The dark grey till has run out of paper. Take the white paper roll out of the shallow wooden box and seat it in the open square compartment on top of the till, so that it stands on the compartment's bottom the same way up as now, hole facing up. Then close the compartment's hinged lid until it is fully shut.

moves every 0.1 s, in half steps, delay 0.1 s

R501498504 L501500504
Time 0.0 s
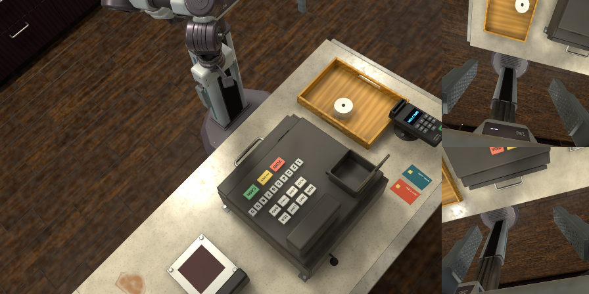C561 R452752426500600500431500428104e401682461 L522747498500600501431500428104e523678560

R498498504
R493498500499502498500
R482498495498506497500
R470498491498510497500 L498498504
R459500487497514495500
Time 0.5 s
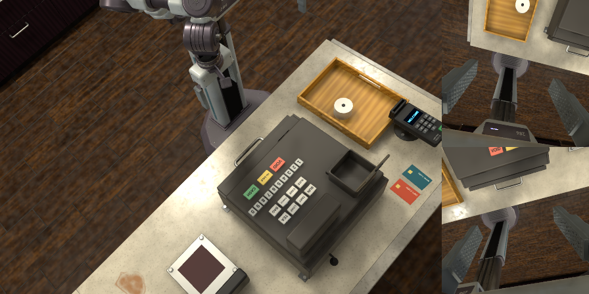C561 R450752425501600499429500429104e399682461 L522747498499600501431500428104e523679560

R452502482494518492500e452512501
R442506479496522491500e442516503
R435512479497524488500e431524501
R430520480498526487500e422534500
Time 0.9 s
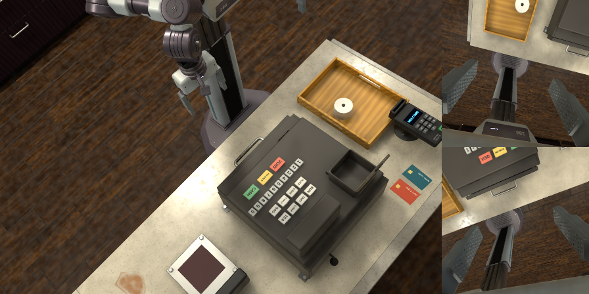C561 R440753420506600496421503439104e388685461 L521746498499600501431500428104e523679560

R430530482500528486500e418546498
R437540485500528483500e417556496
R444554490502528482500e417570496
R455566494504528481500e421582494
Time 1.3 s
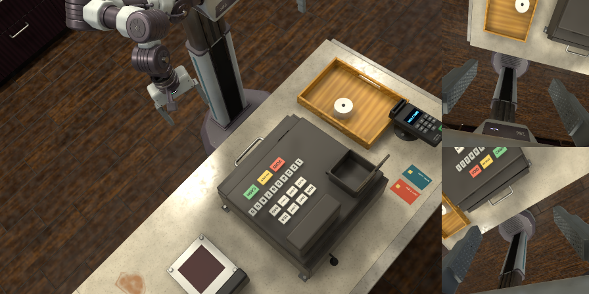C561 R426759415517598494411513456104e369695461 L521746498499600501431500428104e523678560

R473574499507524478500e429594488
R496582505509522477500e440604483
R522588511510518476500e454614476
R550590517509514474500e471626469
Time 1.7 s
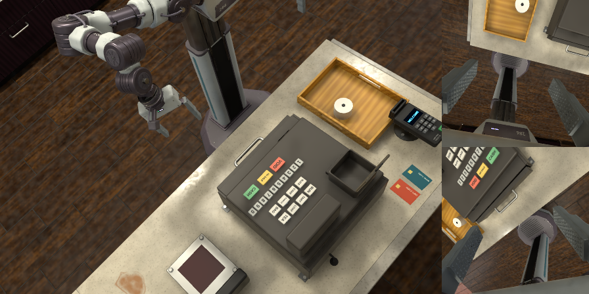C561 R420775414532595495408530474104e353715458 L521746498500600501431500428104e523679560

R576586523511508473500e490628464
R600578529510504476500e513624455
R620568534509498477500e537620451
R632558541504490481500e556606447
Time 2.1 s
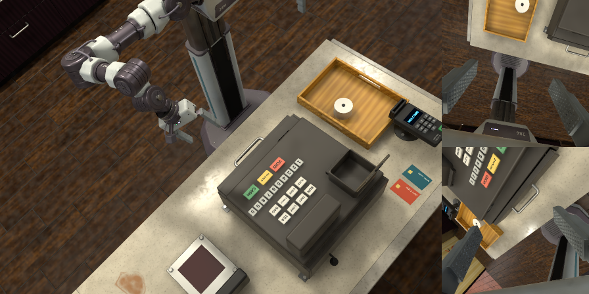C561 R435794418549587500414549484104e351742450 L521746498500600501431500428104e523679560

R643550546499484481500e577590443
R649538548494480485500e591572445
R645534553490478490500e608558446
R639524555484474494500e612532451
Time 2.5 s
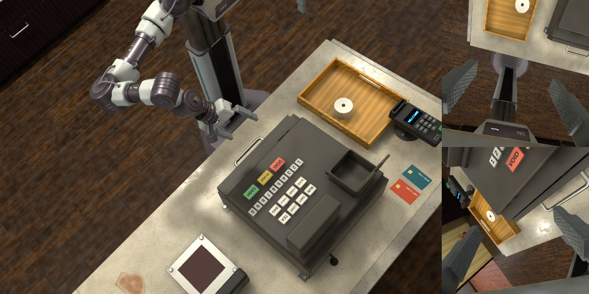C561 R469807429560579508424560474104e373764437 L522747498500600501431500428104e523679560

R630516559478472496500e616514457 L499500506
R620508559474472498500e618498463
R611502560473474499500e615484470
R600496558470474499500e613470478
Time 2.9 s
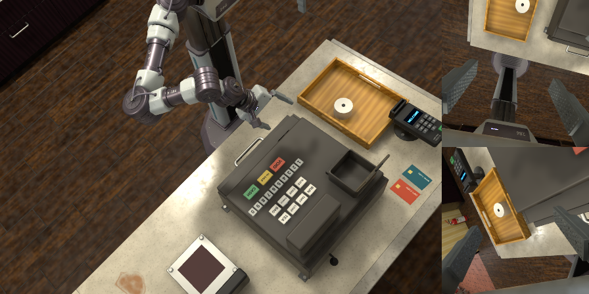C561 R493810440561579508432557453104e392765431 L522747498500600501431500428104e523678560

R587492552467474501500e609460486
R576490547464476500500e602452493
R564488541464478500500e592448500
R555488535465480502500e588444505
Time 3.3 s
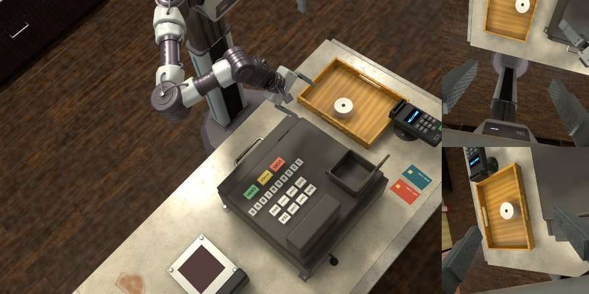C561 R512809451560580501443543430104e415757428 L522746498500600501431500428104e523678560

R547486526465482502500e580442511
R537486518467484501500e565446514
R529486514468486500500e557448517
R523486509472490502500e548454518
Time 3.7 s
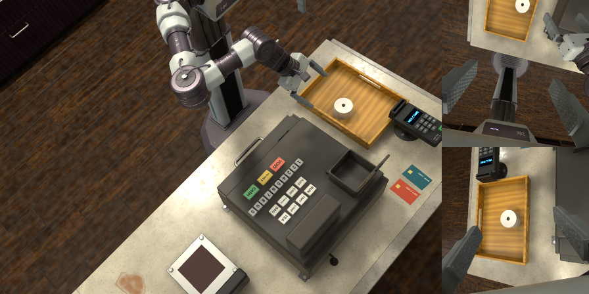C561 R523807457561579488454522414104e431745430 L522746498500600501431500428104e523678560

R519486506475490502500e541458518
R515486504478492500500e529466514
R511488502483494500500e522476511
R507492503488496501500e518486509
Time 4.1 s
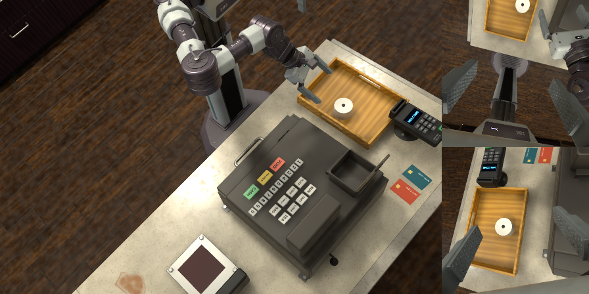C561 R527804458562576478461505408104e440735434 L522746498500600501431500428104e523679560

R503494501493498500500e512492507
R501496502
hold
hold
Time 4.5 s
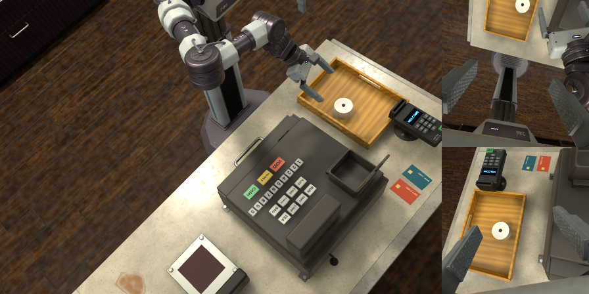C561 R529803458562574475463500407104e442732436 L522747498499600501431500428104e523679560

hold
hold
R497498507
hold
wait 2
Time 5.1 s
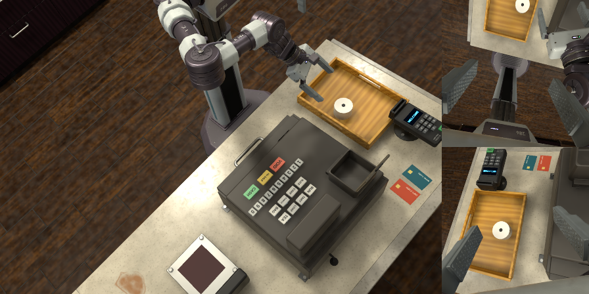C561 R528803458562574475463500407104e443732436 L522747498499600501431500428104e523679560

R502514511501498502477
R507532517501496504500
R510546518501494504500
R514554520502494506500
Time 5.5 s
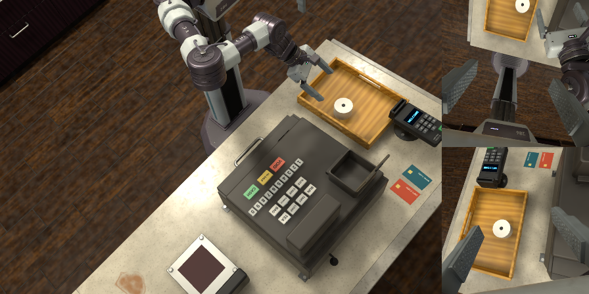C561 R529807459561575476464500407094e444734436 L521746498500600501431500428104e523679560

R516560520502492506500
R519566524502492506500e523546506
R519568528502492506500e528546510
R519566531502490506500e527546511
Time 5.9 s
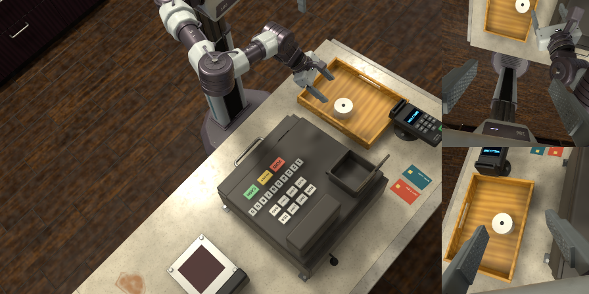C561 R533820463559578481469499405081e449744437 L522747498500600501431500428104e523678560

R518570529503490508500
R518570526503490508500
R514570524502490506500
R512572521502492506500
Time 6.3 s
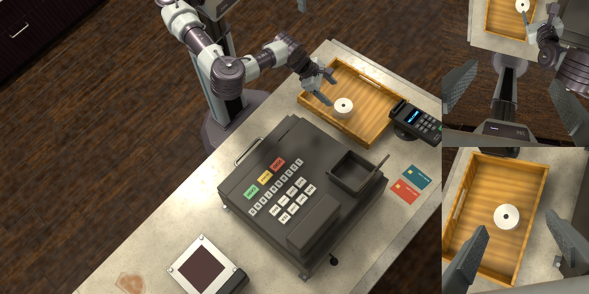C561 R537835469555582486476499403081e455754440 L522746498499600501431500428104e523679560

R511566524502492506500e521542517
R510556525502492506500e520530515
R510548522502494503500
R508540516502496503500
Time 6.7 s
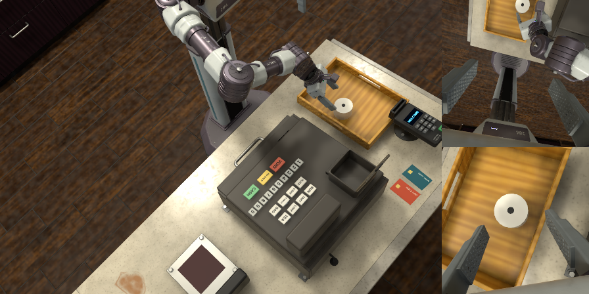C561 R540850474552585490483499402081e459763444 L522747498500600501431500428104e523678560

R504524509
hold
hold
hold
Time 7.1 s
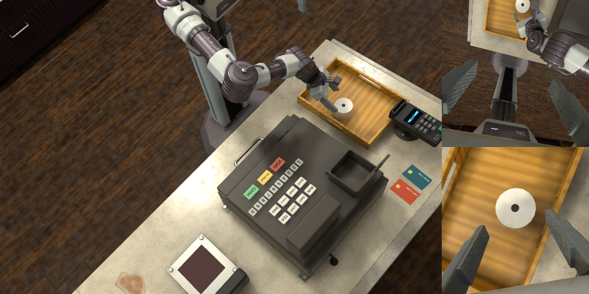C561 R541856476551586492484500401081e461767446 L522747498499600501431500428104e523678560

hold
hold
R498498501
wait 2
R504504499
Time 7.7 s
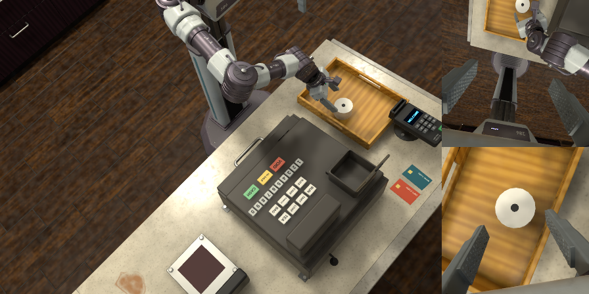C561 R541856476551586492484500401081e461767445 L522747498499600501431500428104e523678560

R509510499
R512518499
R512522497
R514526495
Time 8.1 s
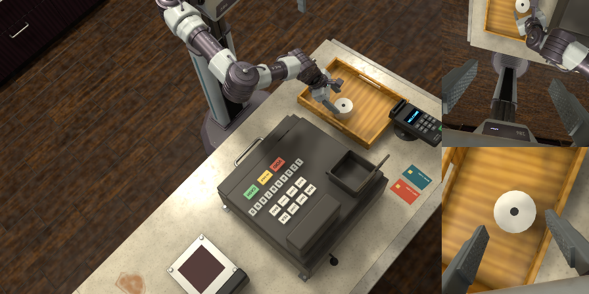C561 R544859475551586492484500401081e462769447 L522747498499600501431500428104e523678560

R515526497
R515524497497498499500
R514522495
R511520498e511510512
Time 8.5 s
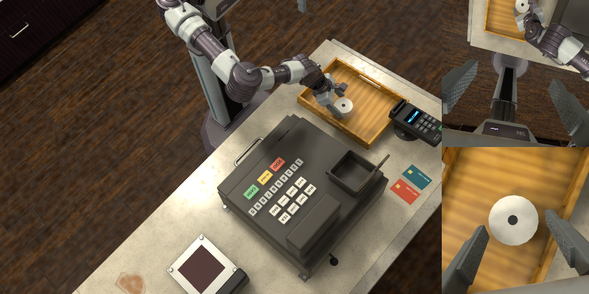C561 R547865474551586492485499401081e464773449 L522747498499600501431500428104e523678560

R507514500
R504506499
hold
hold
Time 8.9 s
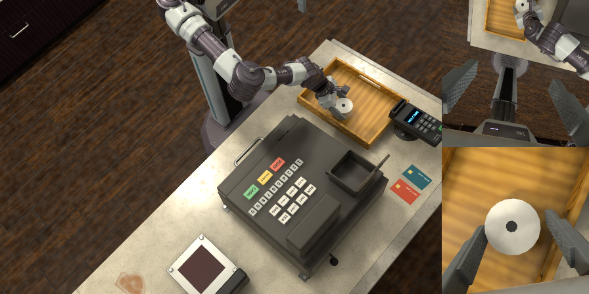C561 R549868473551586492485499401081e465774451 L522747498499600501431500428104e523678560

R497498502500500500460
R497498502500500500460
R498498501500500500460
R498498501500500500460
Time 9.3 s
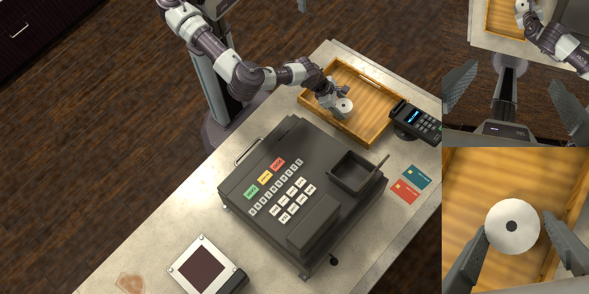C561 R549867473551586492485499401069e465774451 L522747498499600501431500428104e523678560

R498498501500500500490
R499498503500500500490
R499498503500500500490
hold
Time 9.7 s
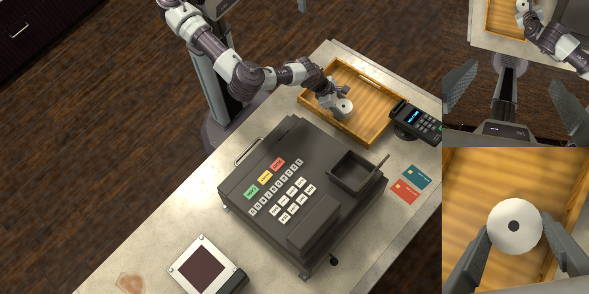C561 R549868473551586492485499401066e465774451 L522747498499600501431500428104e523678560

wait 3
R498484501
R500470500
R501460502
R499456503
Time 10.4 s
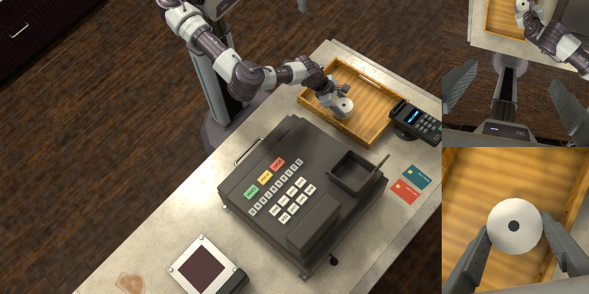C561 R549865473551586492485499401066e465773450 L522747498499600501431500428104e523678560

R500454500e503470493
R501450497e503466493
R499450498e500468493
R499448498500502500500e501468494
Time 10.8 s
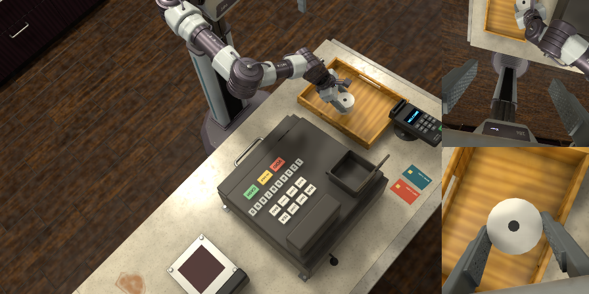C561 R549855473551586492485499401066e465766449 L522747498499600501431500428104e523678560

R499446498e502466496
R498444497500504500500e502464496
R496440491500506500500e498460494
R494438485500506500500
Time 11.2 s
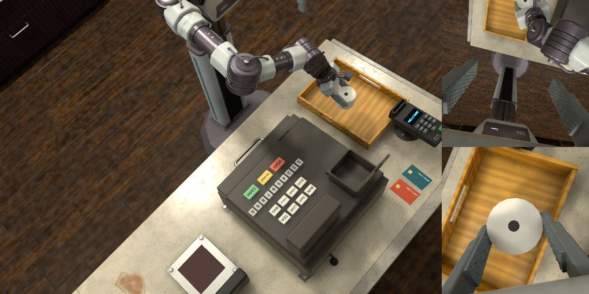C561 R549844472551586491484499401066e465759447 L522747498499600501431500428104e523679560

R495438479500508500500
R495442475500510500500
R497442468500512500500
R497446463500514500500
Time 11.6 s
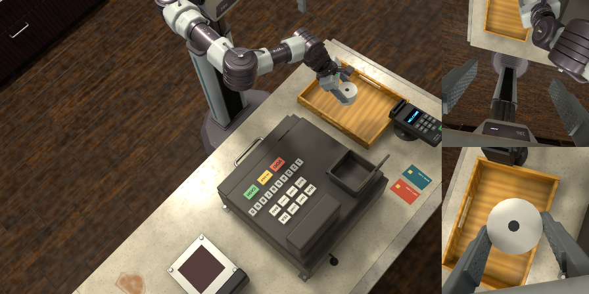C561 R549832468550586488478500403066e463750446 L522747498499600501431500428104e523678560

R493448458500514500500
R493448454499516498500
R493452447500516500500e491468497
R494458441498518501500e493468500
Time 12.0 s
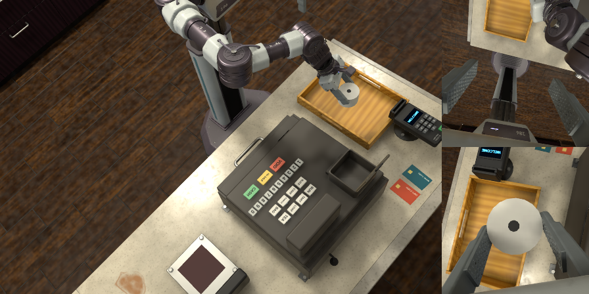C561 R548821458549586483467500406066e461744444 L522747498499600501431500428104e523678560

R493462440500518500500
R490468439500518500500
R489472437499518498500
R489474437499518498500
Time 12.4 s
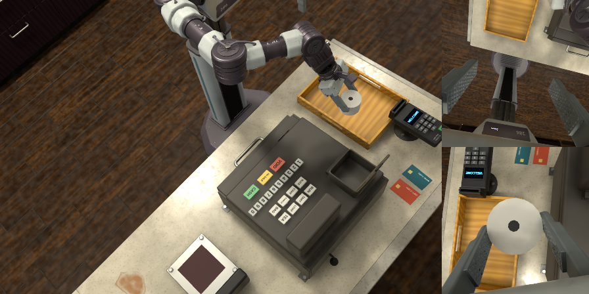C561 R547812443545586476454500411066e457738443 L522747498499600501431500428104e523679560

R490478439500516500500
R489480437498516501500
R488482436497516499500
R489486437499514498500
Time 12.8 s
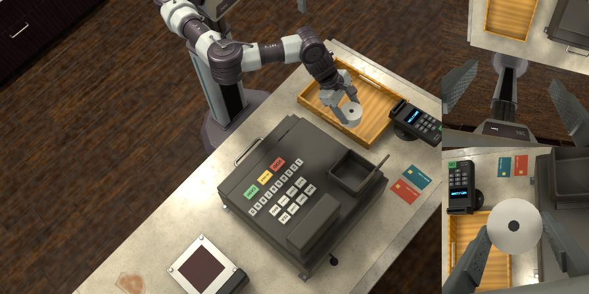C561 R546809431542586471444500417066e456736442 L522747498500600501431500428104e523679560

R490490439500512500500
R491496441500512500500
R492500442499512498500
R493504444497510499500e514504507
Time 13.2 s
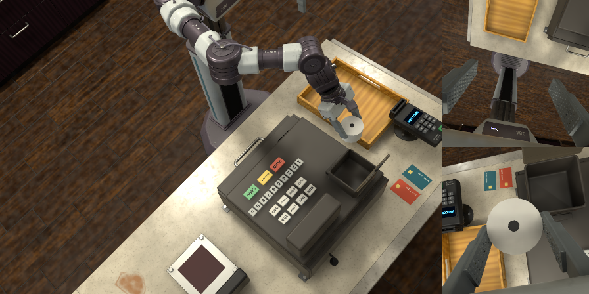C561 R544807415539586467436500423066e456737442 L522747498500600501431500428104e523679560

R493504447498508501500
R493504451500506500500
R493508458
R496508462499502498500
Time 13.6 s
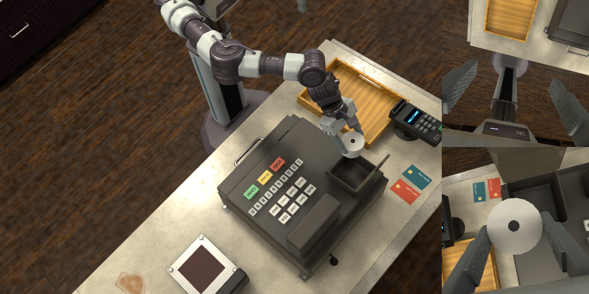C561 R543809404537586465432500427066e458738443 L522747498500600501431500428104e523678560

R495510465
R496510466
R496508469
R496506473498502501500
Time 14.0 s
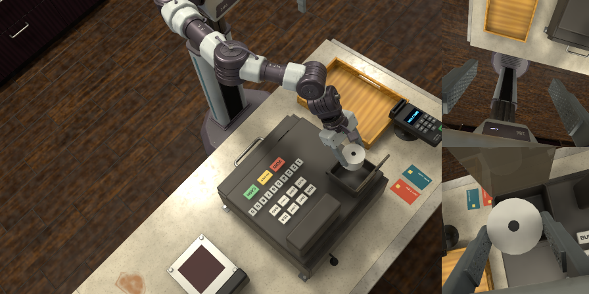C561 R543811396537586465431500427066e460740444 L522747498500600501431500428104e523678560

R498504487
hold
R496498505499500498500
R495496506
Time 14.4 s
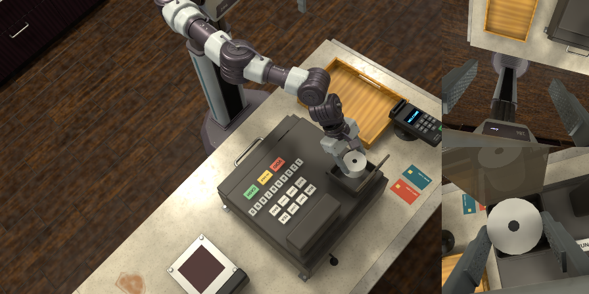C561 R544813391537586464431499428066e463742446 L522747498499600501431500428104e523678560

hold
hold
hold
hold
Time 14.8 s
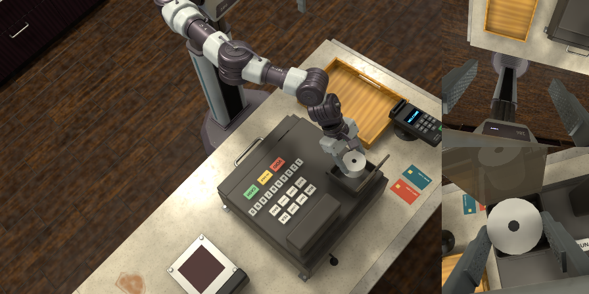C561 R543813391537586464431500428066e462742445 L522746498500600501431500428104e523678560

R498498508
R497498509
hold
hold
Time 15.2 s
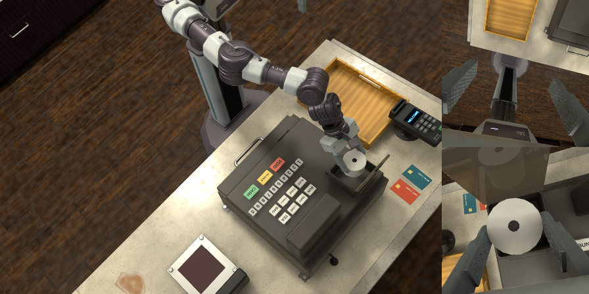C561 R544813392537586464431500428066e462742445 L522747498499600501431500428104e523678560

hold
hold
R498508504
R498516504
R501524504
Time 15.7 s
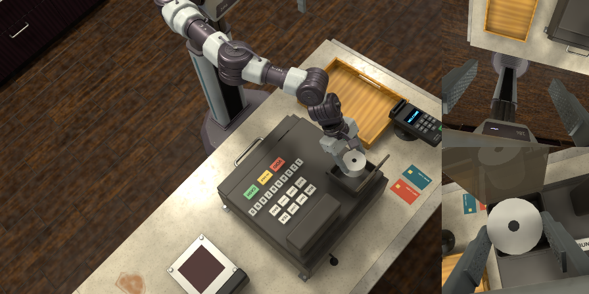C561 R543813392537586464431500428066e462743445 L522746498500600501431500428104e523678560

R501526504
R498532504
R495532503
R498530504
